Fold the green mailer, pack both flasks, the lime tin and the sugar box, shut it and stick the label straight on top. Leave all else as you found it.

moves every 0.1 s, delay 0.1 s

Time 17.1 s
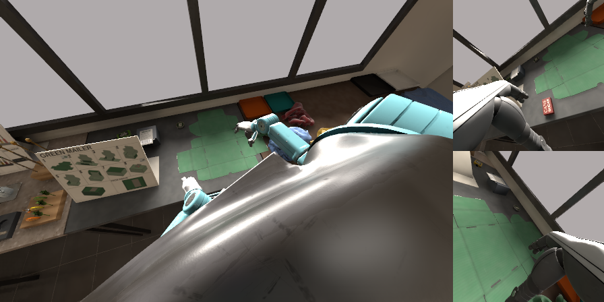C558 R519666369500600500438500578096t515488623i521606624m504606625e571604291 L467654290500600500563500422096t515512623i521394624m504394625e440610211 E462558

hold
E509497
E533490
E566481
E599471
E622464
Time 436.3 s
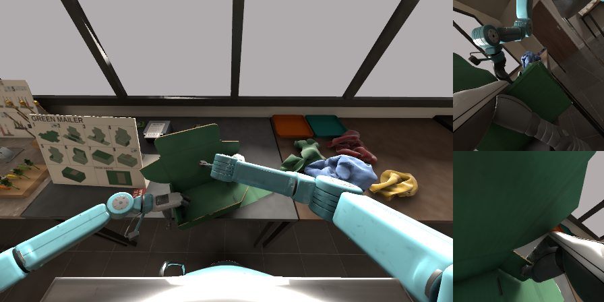C548 R505638335498600506553496585000t513541624i518552625m504556625e562590286 L458650303537592514414540467050t561532605i520466607m506467600e380589238 E500549

R502504498503500501500
R502503499503500501500
hold
R501503500
hold
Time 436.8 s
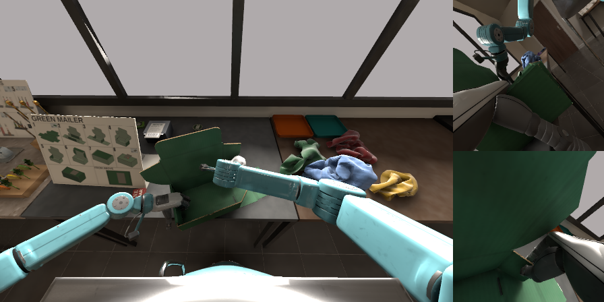C548 R505638335496599511553493585000t514541624i519552625m504556624e564591285 L458650303537592514414540467050t561532605i520466607m506467600e380589238 E500549

Ri502482491m500494497
hold
L499510499
Ri500483492 L499511499
L499512498
Ri499484493m501495498
Rt504526488i496487494
L499513498
hold
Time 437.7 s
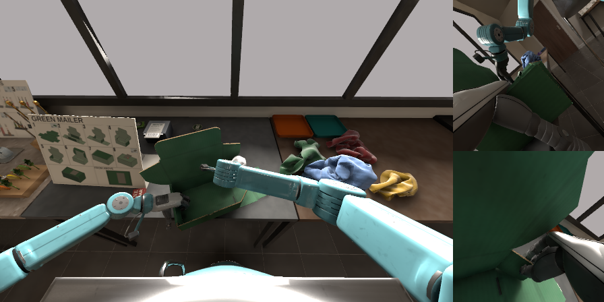C548 R505638335496599511553493585000t515541624i523552625m504556625e563591285 L457650303537592514414540467051t561532605i520466607m506467600e380589238 E500549

Rt504525489i499483492m500493497
Li500496505m500496507
Li500495505m499493508
Li500495505m499493508
Ri497485493 Li500496504m499492508
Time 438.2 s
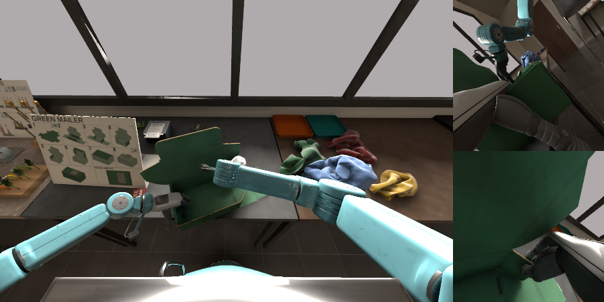C548 R505638335496599511553493585000t515542624i523552625m503556625e563591285 L457650304537592514414539467053t561532605i520463611m506464605e379589238 E500549

Lm499493507
Li500498503m500494506
Li500497503m500496505
Lm500497504
Li501496503m500498503
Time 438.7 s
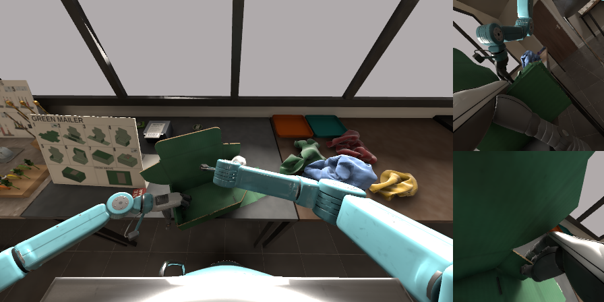C548 R505638335496599511553493585000t515542624i523552625m503556625e563591285 L457650304536592514414539467060t561532605i520460614m505454615e379589238 E500549

Li501495504m500498503
Li501494504m500498503
L500513498i501493504m499498503
Rt505525488i496484492 Li501492505m499497503
L500512498
L500511499i500494504m499496504
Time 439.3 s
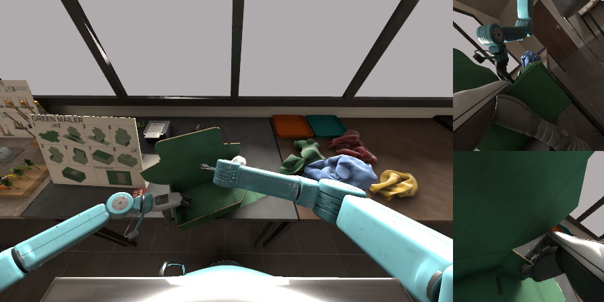C548 R506638335496599511553493585000t516542624i527551625m503556625e563591285 L457650304536592515414539467062t561532605i520457616m504452618e379589238 E500549

Ri491487494 L500508499i499496503m499495504
L500506499i499497503
Ri494485492 L500504499
Rt506524489i499482491m501492496 L500501499
L500500500i501498502m501498503
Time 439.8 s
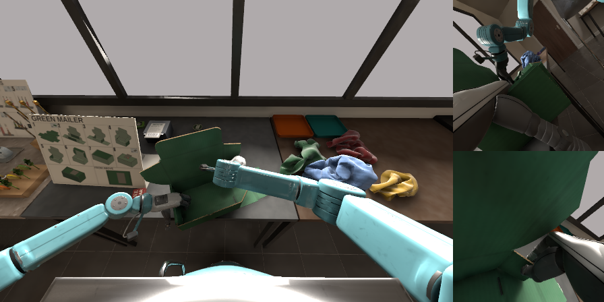C548 R505638335496599511553493585000t513542624i518553625m503557625e564591285 L457650303536592514414539467065t561532605i520455619m504449621e379588237 E500549

L501498500
L501496500i501501501m501500502
Ri495484493 Lm501499502
Li500503500m500498502
L500500500i500501500m499498501
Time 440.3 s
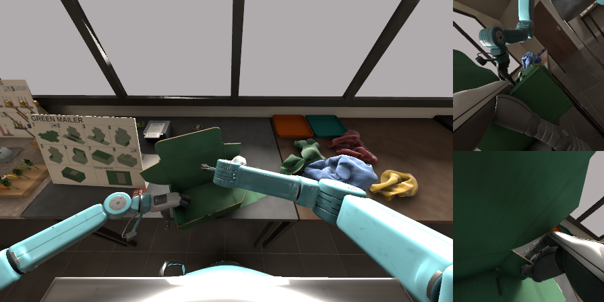C548 R506638335496599511553493585000t515542624i526552625m504557625e564591285 L457649303538592514415540467067t561532605i521453621m505447624e379588237 E500549

Li500499501
Li500503497m500507495
Rt506525488i493484491 Li499503497m501509494
hold
Lm500505495
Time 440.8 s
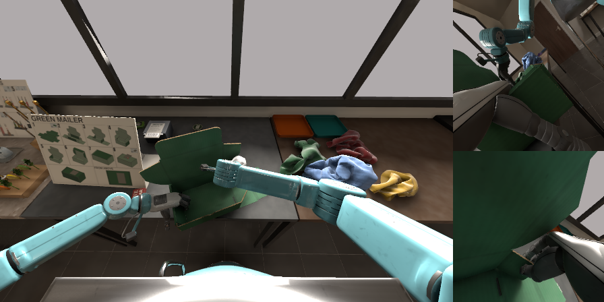C548 R505638335496599511553493585000t514542624i520553625m504557625e564591285 L457649303538591515415540467062t561532605i520455619m505454620e379588237 E500549

Li500501500m500503496
Rt510524488i502483492 L500500500m500503496
Li500501500m500503496
Lm500504495
Lm500505494
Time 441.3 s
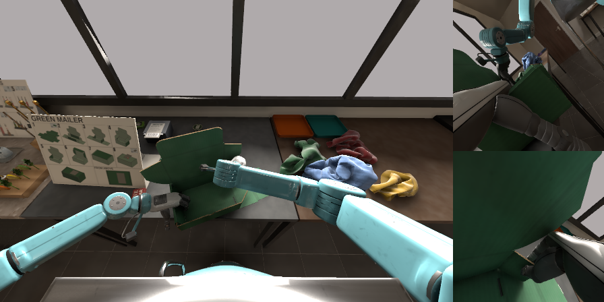C548 R505638335496599510553493585000t513542624i517553625m504556625e564591285 L457649303538591514415540467060t561532605i520456619m505457615e379588237 E500549

Lm499506494
Lm500505494
Lm501504495
Lm501502496
Lm501500497
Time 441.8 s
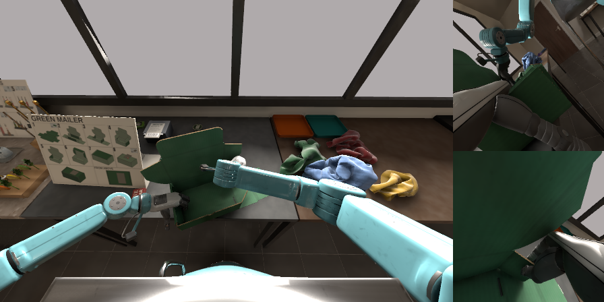C548 R505638335496599510553493585000t513542623i517553625m504556625e564591285 L457649303538591514415540467057t561532605i520457619m505462608e379588237 E500549

L499501500m500498499
L498502499m500496501
L498503499500499500500m499495504
L498504499m499496505
L498504498m500500504
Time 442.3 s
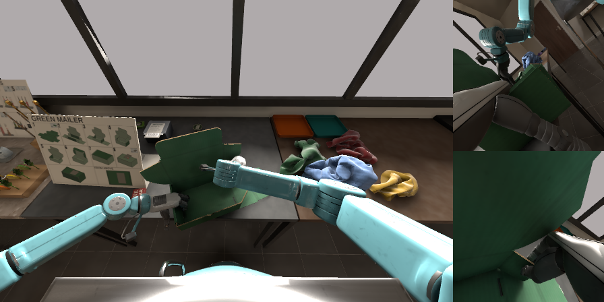C548 R505638335496599511553493585000t513542623i517553625m504556625e564591285 L456649302537592515415540466060t561532605i520457619m505457610e379588236 E500549

L498504498m500504501
L498504499500499500500m500508498
L498504499i500500499m499510494
Lm500510490
Lm501506492
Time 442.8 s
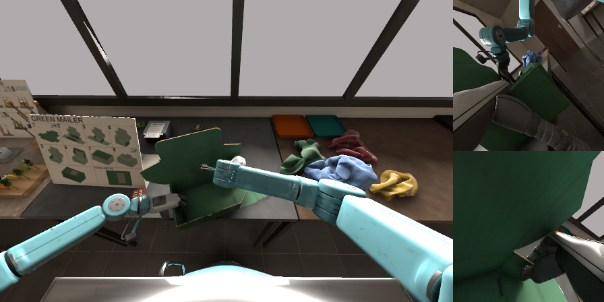C548 R505638335496599511552493585000t513542623i517552625m504556625e563591285 L456650302537592515415540465057t561532605i520456619m505463611e378588236 E500549

Li500501500m501500496
Li500505495m501503494
Li500506495m501505492
Lm501506491
hold
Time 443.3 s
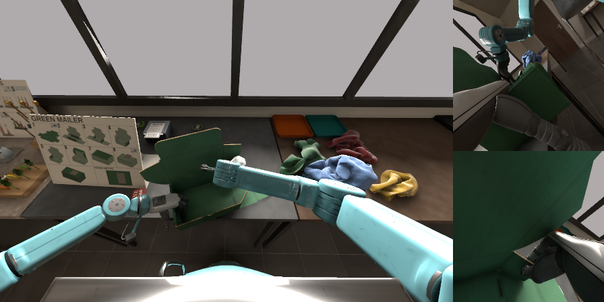C548 R505638335496599510552493585000t513541623i517552625m504556625e563591285 L456650302537592515415540465054t561532605i520461614m506465605e378588236 E500549

Lm501506492
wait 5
Rt511525489i502482492 L499504499
L499505499
L499506499
Rt509525489i498485493 L499507499
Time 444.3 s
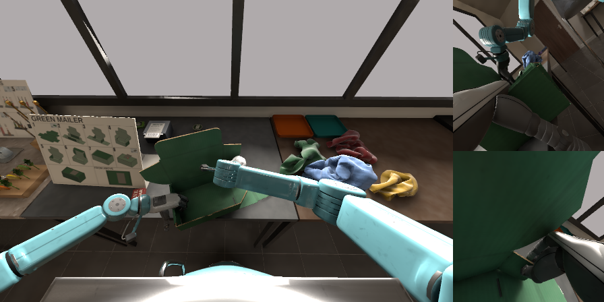C548 R505638335496599510553493585000t514541624i522552625m504556625e564591285 L456650303537592515415540466053t561532605i520462613m506465604e379588236 E500549

L499508498
L498508498
L498509498
L498510498
hold
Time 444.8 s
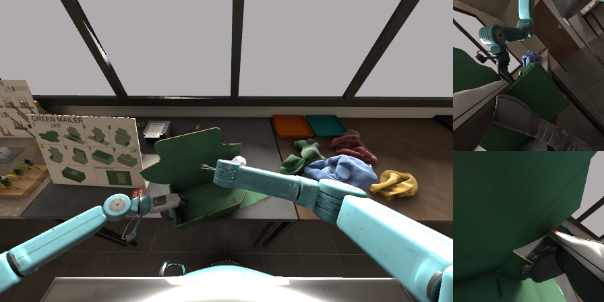C548 R505638335496599511553493585000t515541624i522552625m504556625e564591285 L456650303537592515415540465053t561532605i520462613m506466604e379589236 E500549

L498510498i500501499
hold
hold
hold
R499501501t508523490i498486494m500493497 Li500501498
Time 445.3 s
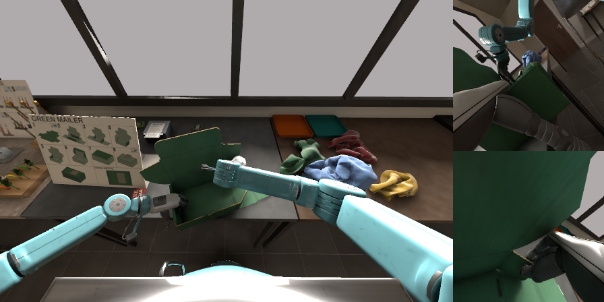C548 R505638335496599511553493585000t515541624i522552625m504556625e563591285 L456650303537592515415540465053t561532605i520463612m506466604e379589236 E500549

Rt504510497i499494498m500497499
R499500501t500499500i500500499m500501500 Li500501499
R500498501t500499500i500501500
R500490499t500499500i500502500m500502500
R500480496t500499500i500502500m500502500
R500473491t500497500i500503500m500504500
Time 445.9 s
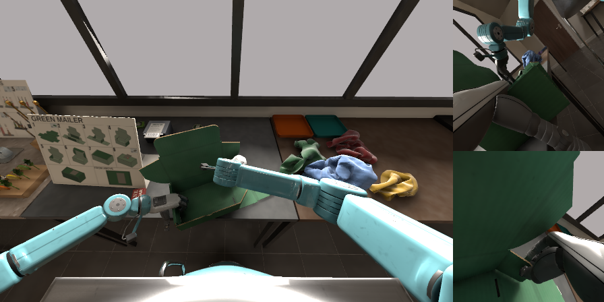C548 R506635334496599510553493585002t514539624i522555626m504558625e564591285 L456650303537592515415540465052t561532605i520464611m506466604e379589236 E500549

R500473487500499500500t500490500i500512500m500509500
R497479486500496500500t501488500i500513500m500509500e505494504
R494487486500492499500i499509500m500506500
R493494488501487499500m500502500
R492498489501483499500
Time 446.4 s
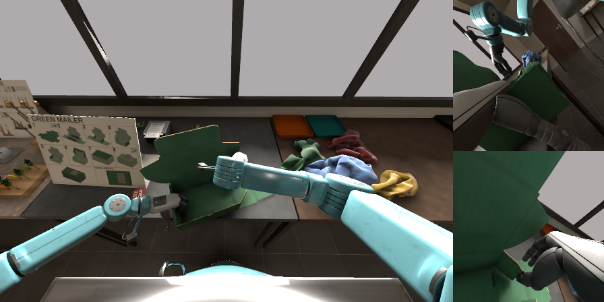C548 R504625327495599511543492590025t515527624i521567625m504568625e567588287 L456651303537592515415540465052t561532605i520464611m506466604e379589236 E500549

R491499490501482498500
R490499491501482498500
R490499492501482499500
R491500492501482499500e512493503
R490500492501482499500
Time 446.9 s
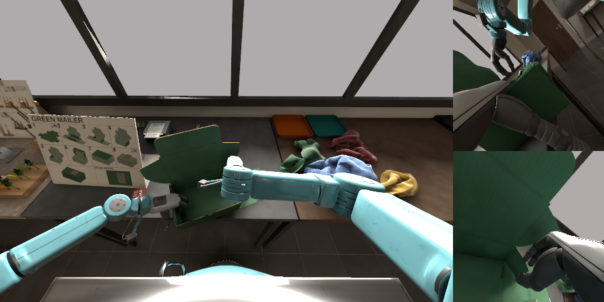C548 R500624321494599512511489599026t515526624i521567625m504568625e573586288 L456650303537592515415540465052t561532605i520464611m506466604e379589236 E500549

R491500492501482499500
R490500491501481499500
R490499491501481499500
R490499491501482499500
R491500491501482499500
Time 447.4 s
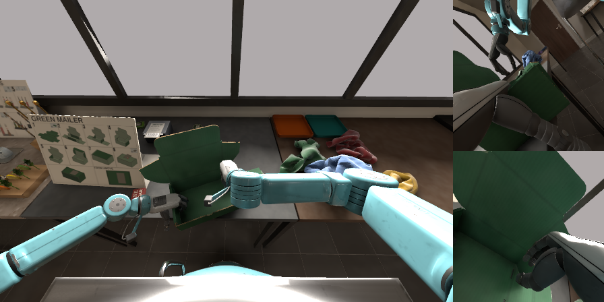C548 R495623316492599512477487596026t515526624i521567625m504568625e578583288 L456650303537592515415540465052t561532605i520464611m506466604e379589236 E500549

R490500491501482499500e508491503
R490499492501482499500
R491499492501482499500
R491500491501482499500
R491500491501482499500
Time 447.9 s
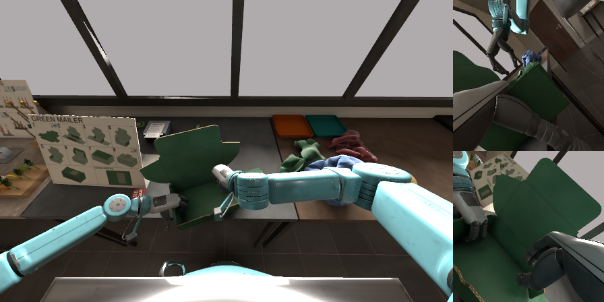C548 R491623312491599512449485585026t515526624i521567625m504568625e581580289 L456651303537592515415540465052t561532605i520464611m506466604e379589236 E500549

R491500492501482499500
R491499492501482499500
R491499492501482498500e502487507
R490500491501482498500
R490500491500482499500
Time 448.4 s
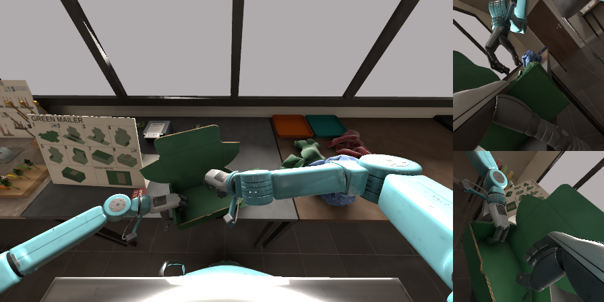C548 R486623307490599511424485563026t515526624i521567625m504568625e583575291 L456650303537592515415540465052t561532605i520464611m506466604e379589236 E500549

R490500491500482499500
R491500491501483499500
R493500494501489500500
R497500498500496500500
hold
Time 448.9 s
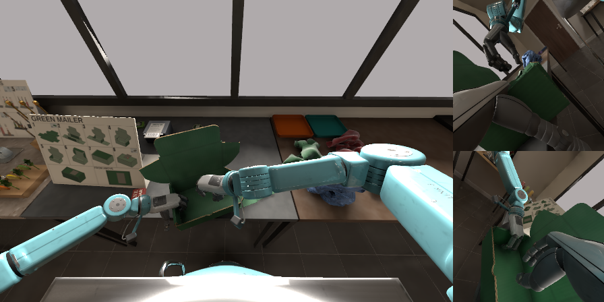C548 R482623303489599509410486541026t515526624i521567625m504568625e582570294 L456650303537592515415540465052t561532605i520464611m506466604e379589236 E500549

hold
R495501492501495501500t500504500i500497500m500498500
R490501482502489502500t500506500i500495500m500495500e496498502
R489502477502486502500i500495500
R490502477502487502500t500505500i500495500m500495500
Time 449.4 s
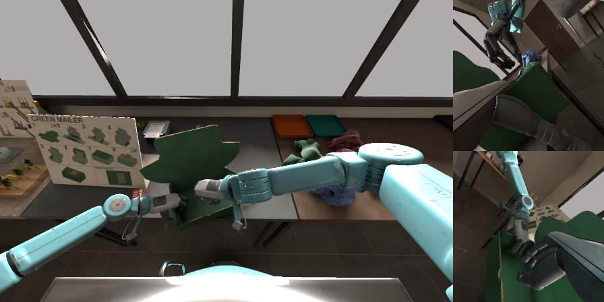C548 R480623298486598510406483531019t515530624i521564625m504565625e581569295 L456651303537592515415540465052t561532605i520464611m506466604e379589236 E500549

R491502477502487502500t500504500i500495500m500495500
R492502478502486502500t500504500i500495500m500495500
R491502478502486502500t500504500i500495500m500495500
R490503477503487502500t500504500i500494500m500495500
R489505479503487502500t500504500i500494500m500495500
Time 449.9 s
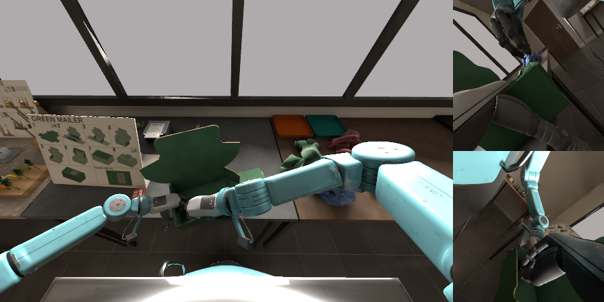C548 R475624285480597510402479506006t516536624i521557626m504558625e579569296 L456651303537592515415540465052t561532605i520464611m506466604e379589236 E500549

R489508483503487502500t500505500i500494500m500495500
R488513489504488503500t499505500m500495500
R486519492505489503500t500503499i500496499m500499500
R487522497503493502500t501514495i499490496m501495498
R489521500501497502500t502522491i498485493m501493496
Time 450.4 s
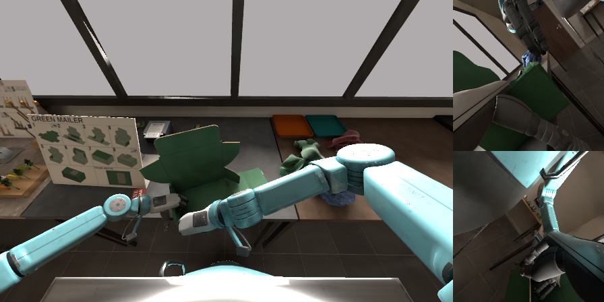C548 R469630278473595512405475484000t515541625i521551626m504552625e573572296 L456651303537592515415540465052t561532605i520464611m506466604e379589236 E500549

R493514501501499501500t504532484i498479489m501489495
hold
R499501501
Rt505525488i499481491m501493496
Rt505523488i499482491
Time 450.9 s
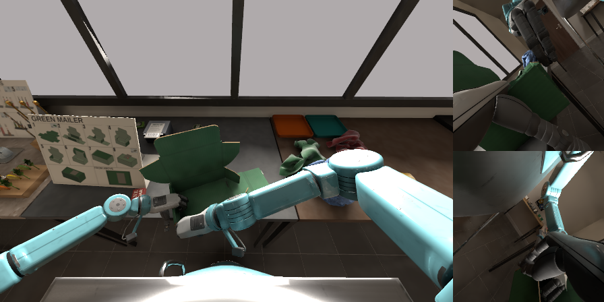C548 R467635278471595513405474482000t514545623i521550625m504549625e570576295 L456651303537592515415540465052t561532605i520464611m506466604e379589236 E500549

R499500502
R498500503t504525488i497481491
R497500504t505528485i498479489m499491495
R497501505
R498501505t504524488i498482491m500493496
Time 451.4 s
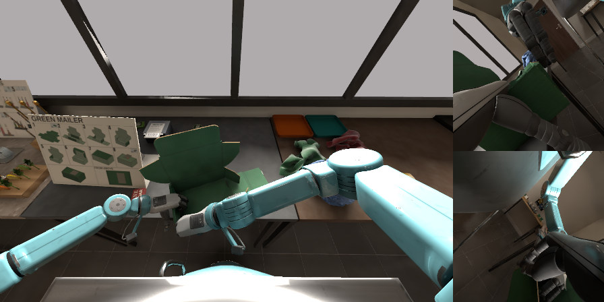C548 R466635279471595513405474482000t514545623i522550625m504549624e570575295 L456651303537592515415540465052t561532605i520464611m506466604e379589236 E500549

R498501505t504520491i498485493m502495497
R498501505m502495497
R497501504t505524488i499481491m501493496
hold
R498500502
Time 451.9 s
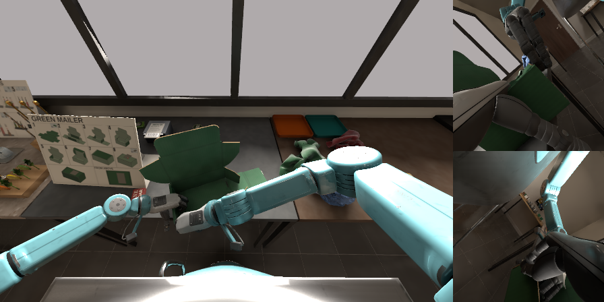C548 R465635281471595513405474482000t514545623i520551626m505549624e569574296 L456651303537592515415540465052t561532605i520464611m506466604e379589236 E500549

hold
Ri499480490
hold
hold
Rt505525487
hold
Rt505526487
hold
hold
Rt505525487
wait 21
Li500495504m500496507
Lm499493508
Li500495504m498490510
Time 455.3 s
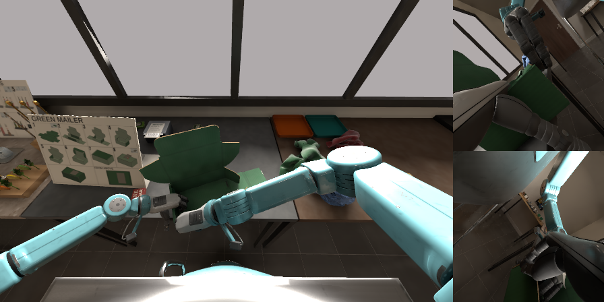C548 R465635281471595513405474482000t514546623i521551625m505549624e569574296 L455651303537592515415540465054t561532605i520462613m506463609e379589236 E500549

Li501494505m499493507
Li501493505m500498504
Li502492506m500502502
Li502491506m500503500
Li502490506m500503499
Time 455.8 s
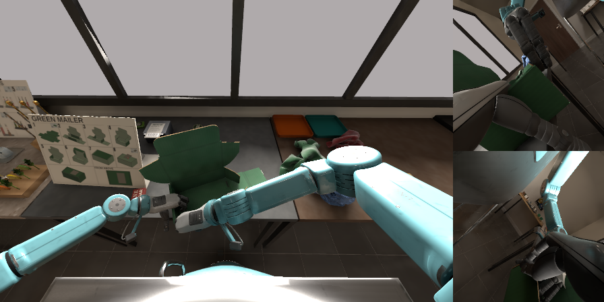C548 R465635281471595513405474482000t514546623i521551625m505549624e569574296 L455650303536592515415539465058t561532605i520461614m505458615e379588236 E500549

Li501489507m500503499
hold
Li500490506m500503499
Li499490506
Li499491506m500499500
